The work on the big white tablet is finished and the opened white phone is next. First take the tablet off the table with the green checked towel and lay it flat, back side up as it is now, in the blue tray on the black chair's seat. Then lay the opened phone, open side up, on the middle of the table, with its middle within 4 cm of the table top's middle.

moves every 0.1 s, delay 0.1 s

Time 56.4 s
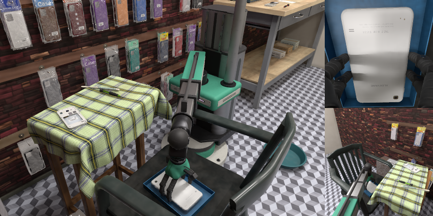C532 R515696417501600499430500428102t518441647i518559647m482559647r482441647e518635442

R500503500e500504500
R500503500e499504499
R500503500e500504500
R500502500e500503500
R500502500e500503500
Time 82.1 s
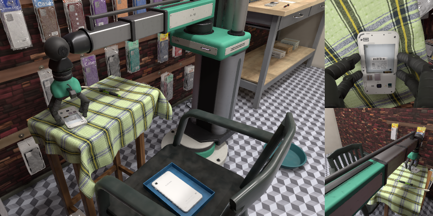C532 R419622435500600499421499439063t519460647i518540647m482540647r482460646e435561455

R500495500
R500497500t500511498i500484497m500487498r500516498
R500497500t500506499i500492498m500492498r500508499
Rt500505499r500507499
Ri500492499m500493499
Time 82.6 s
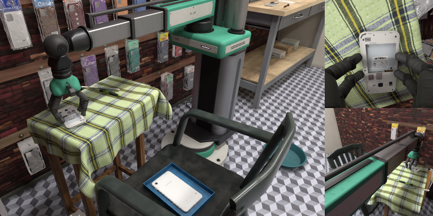C532 R419620435500600499421499439057t519463646i518537647m482537647r482463646e435560455

Rm500492499
Rt500506499i500490499m500490499r500509499
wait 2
Rm500490498
hold
R500499500
R500498500
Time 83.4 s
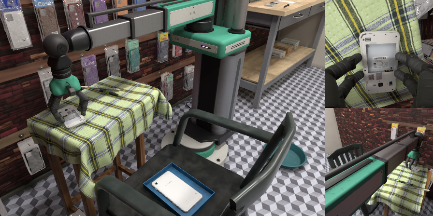C532 R419620435500600499421499439058t519463646i518537647m482537647r482463646e435560455

R500497500
R500496500
R500496500
R500497500
R500498500
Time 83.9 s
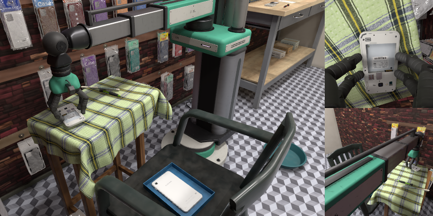C532 R419618435500600499421499439058t519463646i518537647m482537647r482463646e434558455

hold
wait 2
R501500501
R502500503500499500500
R504500505500498500500
R506500507500497501500
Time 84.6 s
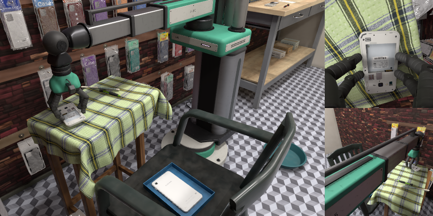C532 R420618436500600499422499438058t519463646i518537647m482537647r482463646e435558456

R507500510499496501500
R508500512499496501500
R510500514499495501500
R511500515499495501500
R511500517499495501500
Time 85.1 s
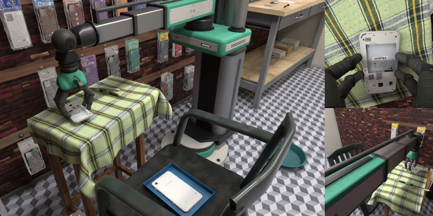C532 R424618443498600498427497432058t519463646i518537647m482537647r482463646e441558464

R512500517499494501500
R512500517499493501500
R512500517499494501500
R512500517499494501500
R513500518499494501500
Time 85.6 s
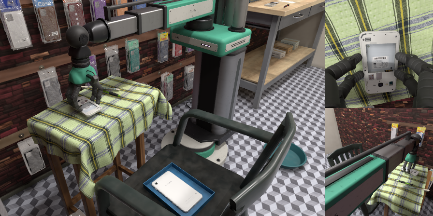C532 R430618451497600495435494425058t519463646i518537647m482537647r482463646e447558473

R512500517499494501500
R511500515499494501500
R510500513499495501500
R509500512499496500500
R508500511500496500500
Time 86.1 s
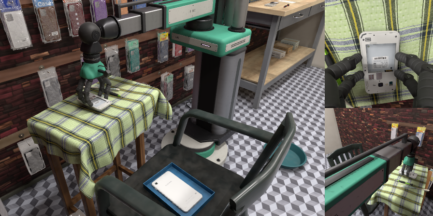C532 R436618460495600493443492418058t519463646i518537647m482537647r482463646e455558483

R506500509500497501500
R504500506500498501500
R502500504
R501500502500499500500
hold
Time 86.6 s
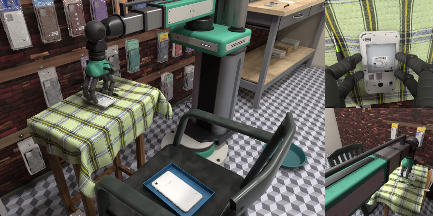C532 R439618464495600492448491415058t519463646i518537647m482537647r482463646e458558488

hold
hold
R500501500
hold
R500502500
R500503500
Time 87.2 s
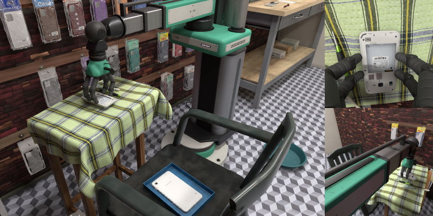C532 R439618464495600492448491415058t519463646i518537647m482537647r482463646e458558488

R500504500
R500504500
R500504500
R500504500
R500504500
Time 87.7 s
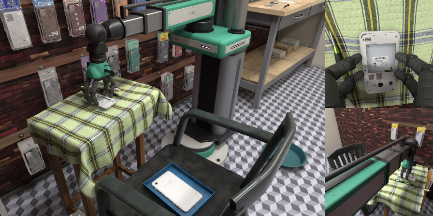C532 R439620464495600492448491415058t519463646i518537647m482537647r482463646e458560488

R500504500
R500504500
R500503500t500508499i500487498m500487498r500511499
R500500500
hold
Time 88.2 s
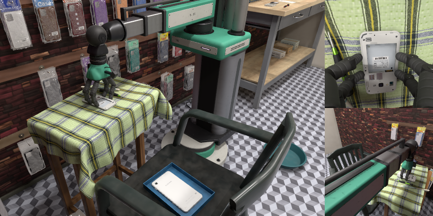C532 R440621464495600492448491415057t518464646i518538647m482538647r482464646e458562488

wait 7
Rt500508499i500487498
Rt500506499i500490498m500490498r500508499
Rt500501500i500496499m500496499r500502500
Rt500497501i500501500m500501500r500497501
Rt500496501i500502500m500502500r500496501
Rt500496500r500496501
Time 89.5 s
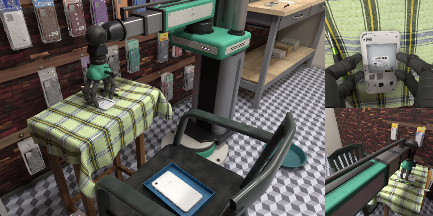C532 R439621464495600492448491415059t518463647i518539647m482539647r482463646e458561488

Rt500495500r500495501
Ri500501500m500501500
Rt500494500i500503500m500503500r500492501
Rt500494500i500504500m500504500r500491501
Rt500494500i500504500m500504500r500490501
Rt500494501r500489501
Rt500493501i500504500m500505500r500487501
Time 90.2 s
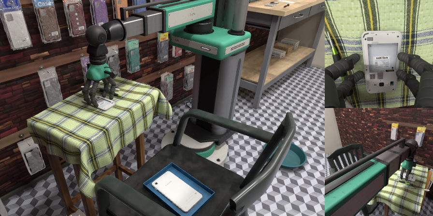C532 R439621464495600493448491415066t518459646i518542646m482541646r482463646e458561487

Ri500504500m500504500r500486500
Rt500492500m500501500r500485500
Ri500499500m500499500
Rt500491500i500499500m500499500r500486500
Rr500486500
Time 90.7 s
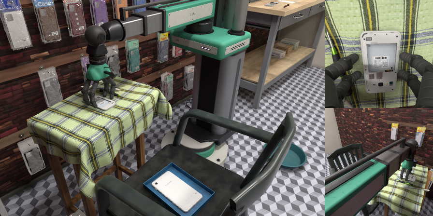C532 R439621464496600493448492415073t519456646i518545646m482545647r482458646e457561487

Rt500493501r500486501
hold
hold
hold
Rt500496500i500498500m500498500r500495501
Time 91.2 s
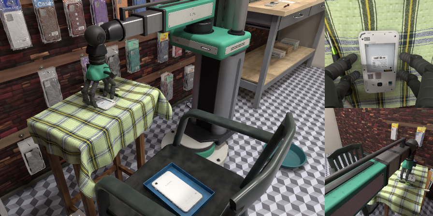C532 R439621464496600494448492415074t519454647i518545646m482545647r482455646e457561486

Rt500502500i500492500m500493500r500506501
R501499502t500506500i500488500m500489500r500511500
R501495501i500491500e503495505
R500488500t500505499e502489504
R500482500t500501500i500501500m500500499r500502500e501482502
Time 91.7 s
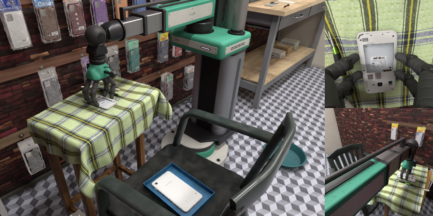C532 R440620464496600493448492415059t519460647i518535646m482535647r482463646e458559487

R500477500t500495500i500511500m500510500r500490500e501480502
R500501500500500500500r500490500e499496499
Re500511499
hold
hold
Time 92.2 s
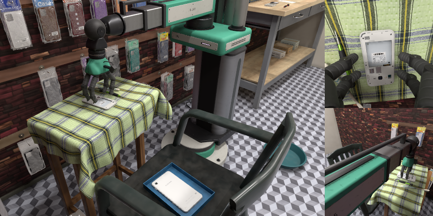C532 R439618464495600493448491415072t519456647i518544647m482544647r482456646e458557488

Rm500501500
hold
R500498500
R500493500e500493500
R500486500e500486500
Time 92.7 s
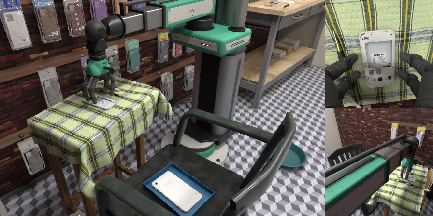C532 R439617464495600492448491415073t519455647i518545646m482545647r482456646e458556488

R500480500e500481500
R500475500e500478500
R500471500e501478501
R500471500e501478501
R500472500e500478500
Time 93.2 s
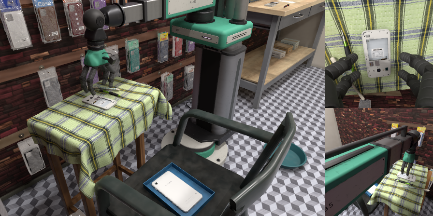C532 R439607464495600492448491415073t519455647i518545646m482545647r482455646e458547488

R500471500e500478500
R500472500e500478500
R500472500e500478500
R500471500e500478500
R500472500e500478500
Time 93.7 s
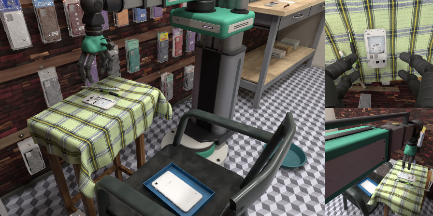C532 R439593464495600492448491415073t519455647i518545646m482545647r482455646e458532488

R500472500e500478500
R500472500e500478500
R500473500e500478500
R500476500e499478499
R500483500e499483499
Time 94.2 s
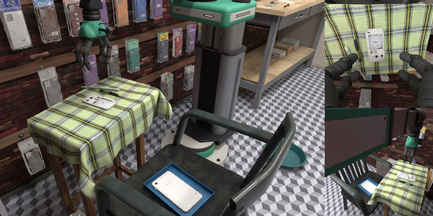C532 R439580464495600492448491415073t519455647i518545646m482545647r482455646e458519488

R500492500e500492500
hold
hold
R501500501t500499500i500501500m500501500r500499500
R502500503t500496500i500504500m500504500r500496500
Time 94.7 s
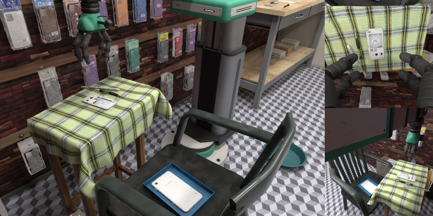C532 R440577465495600492448491415073t519455647i518545646m482545647r482455646e458517488

R504500505
R506500507501500499500t500497500m500504500r500496500
R508500508t500495500i500505500m500505500r500495500
R509500509502500499500t500497500i500504500m500503500
R511500511502500499500t500492500i500508500m500507500r500492500
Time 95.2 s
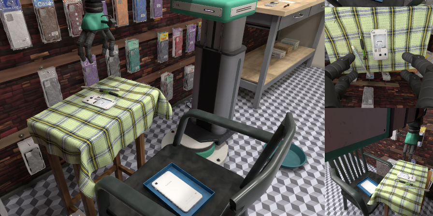C532 R443577468496600494448493415086t519449647i518551647m482551647r482449646e461517491

R511500512501500499500t500498500i500503500m500503500r500497500
R511500513501500499500t500491500i500509500m500510500r500491500
R511500513502500499500t500498500i500502500m500502500r500498500
R511500512502500499500t500490500i500509500m500509500r500491500
R511500512502500498500t500498500i500502500m500502500r500498500
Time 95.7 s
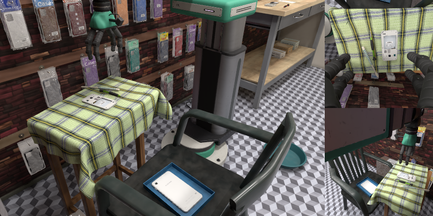C532 R449577475498600497448496415103t519440647i518559647m482559647r482441647e466517496

R511500511t500491500i500510500m500510500r500491500
R511500510501500499500t500499500i500502500m500502500r500498500
R509500509t500491500i500509500m500509500r500490500
R507500507501500499500t500498500i500502500m500502500r500497500
R505500505t500493500i500507500m500507500r500493500
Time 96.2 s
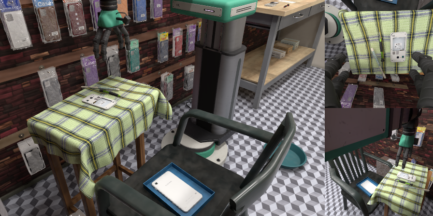C532 R455577481500600499448499415124t519430647i518570647m482570647r482430647e470517500

R503500503
hold
Rm500501500
R500500500
hold
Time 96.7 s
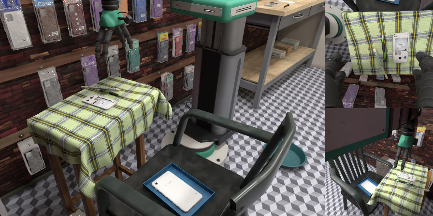C532 R455577481501600499448500415126t519426647i518574647m482574647r482426647e471517501

hold
hold
hold
hold
hold
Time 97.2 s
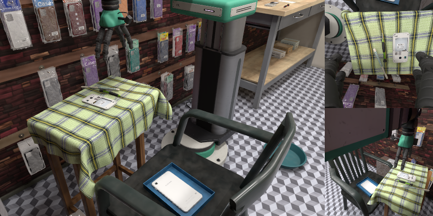C532 R455577481501600499448500415126t519426647i518574647m482574647r482426647e471517501

done
